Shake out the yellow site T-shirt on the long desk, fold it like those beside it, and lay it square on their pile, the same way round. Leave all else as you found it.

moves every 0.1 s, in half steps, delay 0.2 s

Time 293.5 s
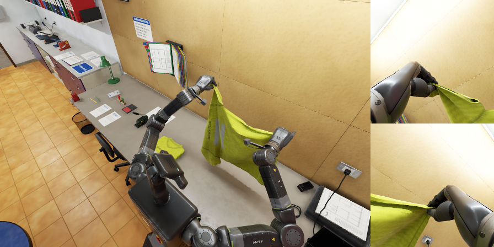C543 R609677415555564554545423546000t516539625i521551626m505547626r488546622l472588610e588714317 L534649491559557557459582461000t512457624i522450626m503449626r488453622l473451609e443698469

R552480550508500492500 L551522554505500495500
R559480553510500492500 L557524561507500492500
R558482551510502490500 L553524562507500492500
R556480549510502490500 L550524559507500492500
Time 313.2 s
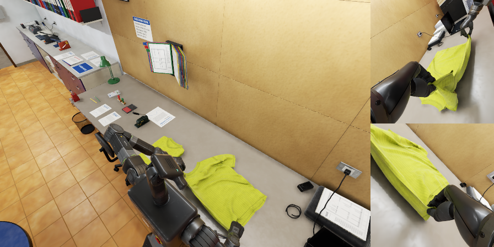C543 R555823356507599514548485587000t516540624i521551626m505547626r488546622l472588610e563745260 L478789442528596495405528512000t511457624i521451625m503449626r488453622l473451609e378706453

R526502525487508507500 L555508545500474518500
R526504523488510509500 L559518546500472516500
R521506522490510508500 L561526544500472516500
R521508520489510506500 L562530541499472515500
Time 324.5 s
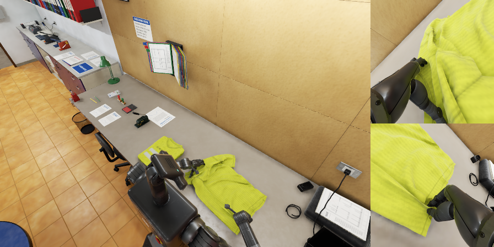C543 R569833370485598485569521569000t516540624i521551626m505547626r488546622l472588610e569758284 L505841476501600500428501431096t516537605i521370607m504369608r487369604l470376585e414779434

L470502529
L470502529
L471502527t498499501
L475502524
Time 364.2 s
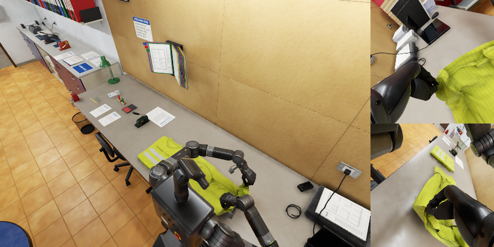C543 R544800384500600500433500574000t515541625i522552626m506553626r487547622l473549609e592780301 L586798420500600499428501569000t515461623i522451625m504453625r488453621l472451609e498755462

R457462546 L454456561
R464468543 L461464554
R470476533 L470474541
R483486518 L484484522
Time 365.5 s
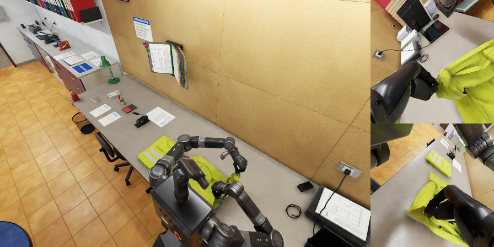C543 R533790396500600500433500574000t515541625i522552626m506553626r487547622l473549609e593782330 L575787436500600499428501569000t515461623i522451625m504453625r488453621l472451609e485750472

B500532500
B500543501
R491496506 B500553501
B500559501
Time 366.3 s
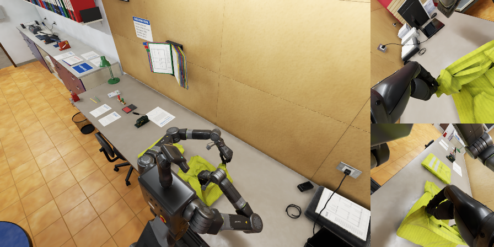C543 R511790419500600500432500574000t515541625i522552626m506553626r487547622l473549609e571782353 L552787459500600498428501569000t515461623i522451625m504453625r488453621l472451609e462750495

B500545501
R503498495500500500500 B500535501
B500522500
hold
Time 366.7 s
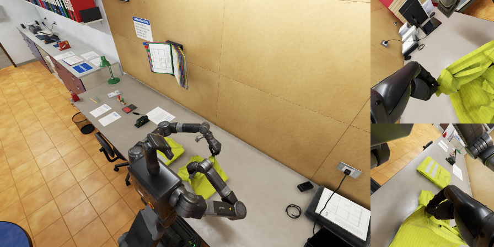C543 R494790436501600500432501573000t515541625i522552626m506553626r487547622l473549609e555782370 L536787476500600498428501569000t515461623i522451625m504453625r488453621l472451609e446750511

hold
R503500493
hold
hold
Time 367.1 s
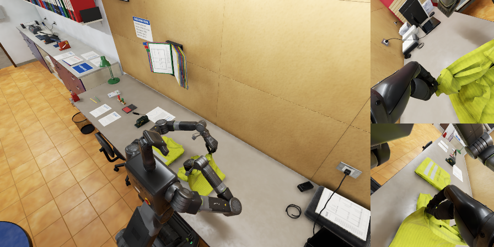C543 R491790439501600500432501573000t515541625i522552626m506553626r487547622l473549609e551782373 L532787480500600498428501569000t515461623i522451625m504453625r488453621l472451609e443750515

hold
hold
hold
hold
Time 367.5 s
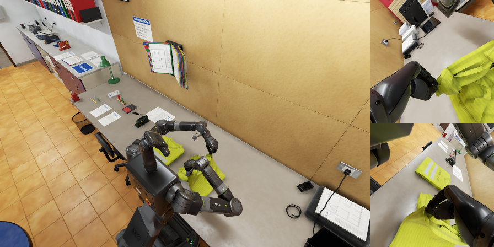C543 R491790439500600500432501573000t515541625i522552626m506553626r487547622l473549609e551782373 L532787480500600499428501569000t515461623i522451625m504453625r488453621l472451609e443750515

hold
hold
R488508511498500498500 L490508510497500497500
R480520523495500495500 L480520523495500495500
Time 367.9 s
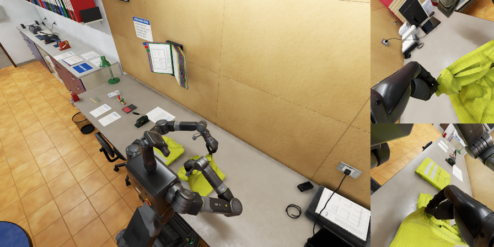C543 R491790439500600500432500573000t515541625i522552626m506553626r487547622l473549609e551782373 L533787479500600499428501569000t515461623i522451625m504453625r488453621l472451609e443750515

R469534536492500493500 L469536538492500492500
R464544543492500492500 L462544543492500490500
R460552544492500492500 L461554546489500488500
R462556543492500490500 L462558543489500488500
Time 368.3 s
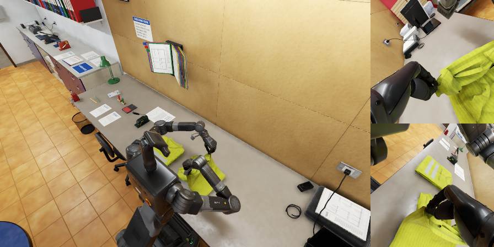C543 R488794443503600497432504573000t515541625i522552626m506553626r487547622l473549609e549784379 L530791483503600496428505569000t515461623i522451625m504453625r488453621l472451609e438753517

R467560538492502492500 L468560540489500488500
R473562535492502492500 L469560536490500490500
R476562530492500492500 L470562531490500490500e456538495
R475562528492500492500 L470566529492500490500
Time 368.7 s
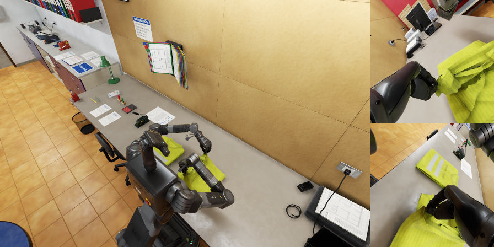C543 R481805451509599490433513573000t515542625i522553626m506553626r487547622l473549609e543788390 L523802492511599488429516568000t515461623i522451625m504453625r488453621l472451609e426763518

R475562528492500492500 L472570529492500490500
R477564528494500493500 L473574526492500490500
R484554522494500493500 L480566519492500492500
R491542514 L487552513495500495500
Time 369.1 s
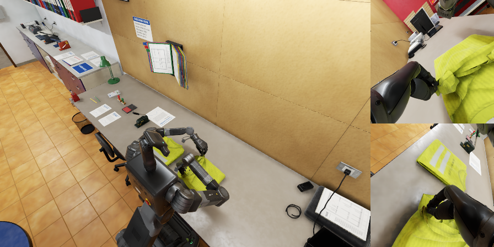C543 R477818457514598484434522572000t515542625i522553626m506553626r487547622l473549609e537791396 L517816498518597482430525567000t515461623i522451625m504453625r488453621l472451609e418771517

R495522505 L495528505
R498508500500500500500
hold
hold
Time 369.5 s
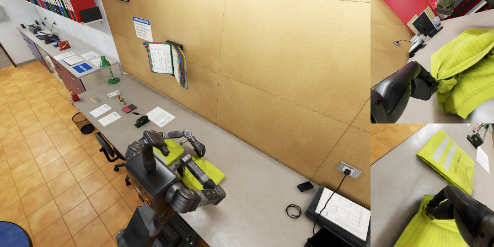C543 R474827461517597481435526571000t515542625i522553626m506553626r487547622l473549609e533793398 L514826501522595478431531566000t515461623i522451625m504453625r488453621l472451609e415778514

hold
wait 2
R501498496 L501496496
L503496493
R501498496
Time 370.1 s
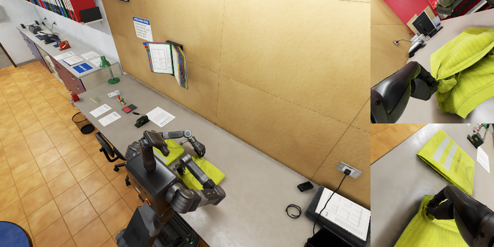C543 R474827461518597481435526571000t515542625i522553626m506553626r487547622l473549609e533793398 L515827501522595478431531566000t515461623i522451625m504453625r488453621l472451609e416778514

hold
L500498498
L500498498500500498500
hold
R497502503 L495504503
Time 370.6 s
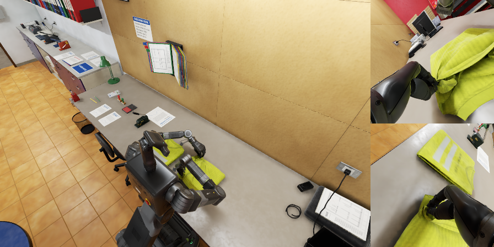C543 R475827461518597481435526571000t515542625i522553626m506553626r487547622l473549609e533793398 L515826501522595478431531566000t515461623i522451625m504453625r488453621l472451609e416778514

R494506510 L488508511
R491510514 L481512516
R488512513 L481512516
R492508508 L486508511
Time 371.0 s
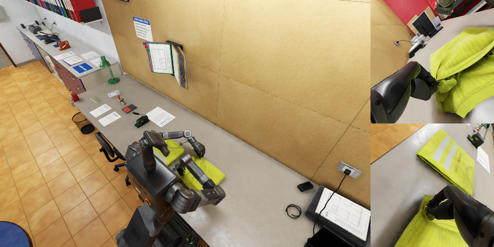C543 R474828461518597481435526571000t515542625i522553626m506553626r487547622l473549609e532793399 L514827502522595478432532566000t515461623i522451625m504453625r488453621l472451609e415778514

hold
hold
R500498498
hold
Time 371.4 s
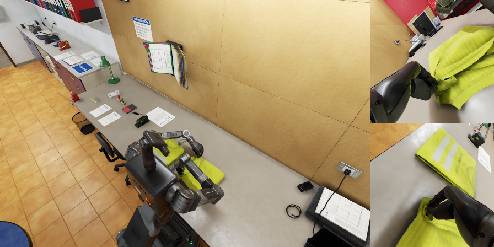C543 R472830464518597481435526571000t515542625i522553626m506553626r487547622l473549609e531794400 L511829505523595478432532566000t515461623i522451625m504453625r488453621l472451609e413779514

L500498498
Rt505540477i497476488m499488494 Lt505467482i496522488m502511493r500499500
Rt503527486i498486493m499495496r500506500l498506501 Lt503478490i498512494m501502497r499494501l499495501
Rt501502497i499505500m498507499r500513500l498512501 Lt501498499i499494500m500488501r499486501l499487501
Rt500486499i499514500m498512499r500517501l499520501 Lt500512501i500483500m500482500r500482501l500479501
Rt500483500i499517500m499514500r501511500l501515500 Lt500515502i499482501m500483500r501488500l501485499
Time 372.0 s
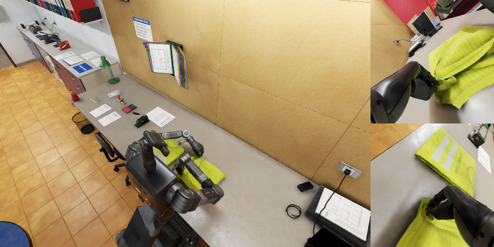C543 R472830464518597481435526571000t515542625i522553626m506553626r487548622l472550610e530794400 L511829504522595478432532566000t515461623i522451625m503453625r488452622l472450609e413779514

Rt500482501i500512499r500509500l501507499 Lt500515502i499485499m501488499r501491499
Rt500493501i500503499m500504501l501503499 Lt500506501i499494500m501495500l501498499
Li500500499
Rm500499500 Lt500499500i500501500
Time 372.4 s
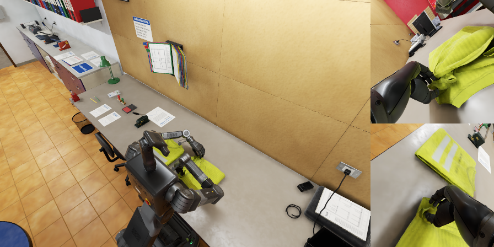C543 R472830464518597481435526571026t515527624i521569626m504568625r488564622l472568610e530794400 L511829505522595478432532566025t515473624i521433626m504434625r488435622l472431609e413779514

Rt500501500 Li500501500
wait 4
R493476506505500505500 L493476506506500507500e497476515
R488454511510500510500 L488454511513500513500e495456526
R492442512517498513500 L492442508518502518500
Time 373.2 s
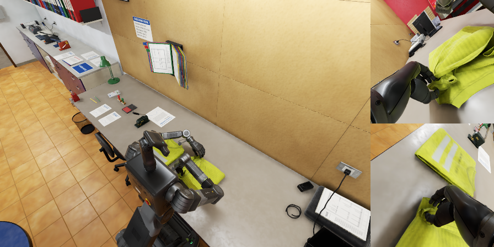C543 R472829464517597481435526571026t515526625i521568625m504568625r487567622l472570610e530794400 L511829504522595478432531566027t515474624i521433625m504432625r488432621l473430609e413779514

R503446503520496516500 L497446495521504522500
R514448499521496520500 L506448482524506523500
R519454494521496520500 L509452475524506523500
R513468495513496513500 L508468480516504517500
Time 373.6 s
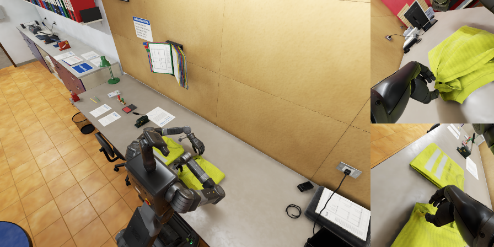C543 R471819466508599492432511572026t515526625i521568625m504568625r487567622l472570610e532793399 L509819506509599490430514570027t515474624i521433625m504432625r488432621l473430609e414770518

R505486497 L502486491
hold
hold
hold
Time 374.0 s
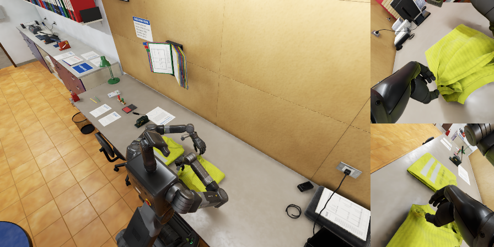C543 R473814466500600500430500571026t515526625i521568625m504568625r487567622l472570610e536793394 L510814504500600499431500572027t515474624i521433625m504432625r488432621l473430609e419764520

hold
hold
R500500498
R500500498
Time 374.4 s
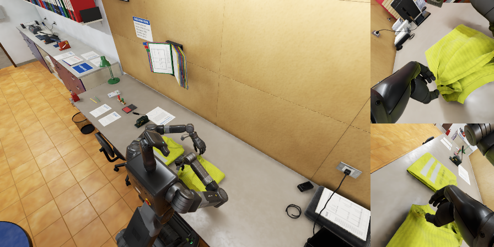C543 R473814466500600500430501571026t515526625i521568625m504568625r487567622l472570610e536793394 L510814504500600499431501572027t515474624i521433625m504432625r488432621l473430609e419764520

hold
hold
R497510497497500497500t500494500i500505500m500505500r500506500l500506500 L498510498498500498500t500506500i500494500m500494500r500493500l500493500
R495524497495500495500t500489500i500511500m500511500r500511500l500511500 L495522497495500495500t500512500i500488500m500488500r500488500l500489500
R491538498492500492500t500485500i500515500m500515500r500515500l500514500 L491536498492500490500t500515500i500485500m500485500r500487500l500487500
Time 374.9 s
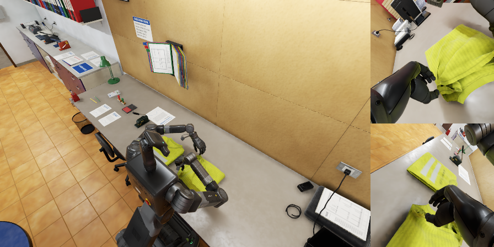C543 R473815467501600500430501571026t515526625i521568625m504568625r487568622l472570610e536793394 L510815504500600499431501572027t515474624i521432625m504432625r488432621l473430609e419764520

R491544498490500490500 L490542500489498488500r500490500
R493546497492500490500l500506499 L492546500490498490500
R497542497494500493500 L496544501494500493500l500497500e494522491
R502540498497500497500 L500540498
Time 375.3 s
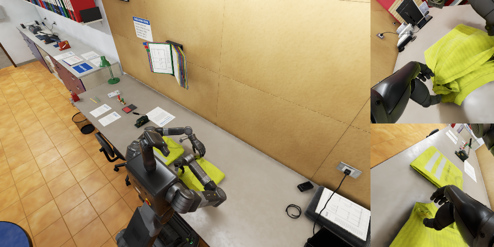C543 R472822466506600493430509571056t515512625i521582625m504583625r487583622l472584610e534794395 L509822504506600492431510571057t515488624i521417625m504417625r488418621l473417609e416769519

R501538496 L501538496
R502536498 L501534496500500500500
R500530498 L499530496
R500522498 L498524498
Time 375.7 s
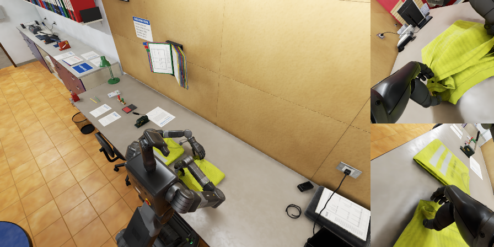C543 R472831466509599491430512571058t515511625i521583625m504583625r487583622l472586609e532796395 L509830504508599490431513571058t515490624i521417625m504416625r488416621l473414609e415773517

R499514496 L498516498
L500508500m500501500
hold
hold
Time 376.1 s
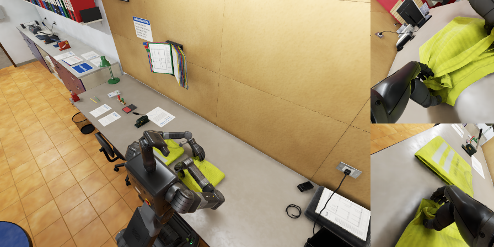C543 R472835466509599491430512571058t515510625i521583625m504583625r487583622l472586609e531798393 L508835504509599490431513571059t515490624i521416625m504416625r488416621l473414609e416775515

Lm499501500
hold
R500500500500500498500t500507500i500494500m500494500r500494500l501493500 L498504498500500500500t500494500i500506500m500506500r500506500l500505500
R500502500497500497500t500512500i500489500m500489500r500489500l501488500 L498504498498500498500t500488500i500512500m500511500r500511500l500511500
R500502500495500497500t501509499i500496500m500498500r500495500l500494500 L498504500498500498500i500512500m500512500r500511500l500511500
R502502500495500495500t502524495i500489499m500495499r500496499l500496500 L497506503497500497500t501486498i500508499m500503499r500504500l500504500
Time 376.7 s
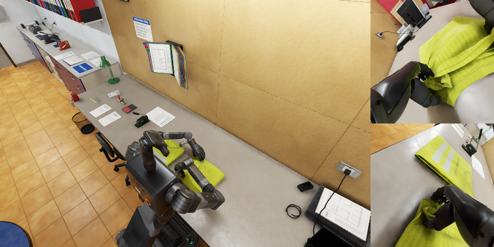C543 R472835466509599491430513571056t515511625i521582625m504582625r487582622l472585609e531798393 L509835503509599490431514571057t515489624i521417625m504417625r488417621l473415609e416776515

R502502498495500495500t504537488i500482496m500491498r500496499l500497500 L496506501497500497500t502472492i500515497m500507498r500503500l500503500
R502504498495500495500t504537486i500479495m500489498l500496500 L496506501495498497500t504462486i499521495m500511497r500503500l500503500
Rt502523491i500485496m500489498r500493500l500493500 L496504501t503471488r500504500l500504500
Rt500507498i499491498m500493499r500492500l500492500 Lt501488496m500509499r500507500l500507500
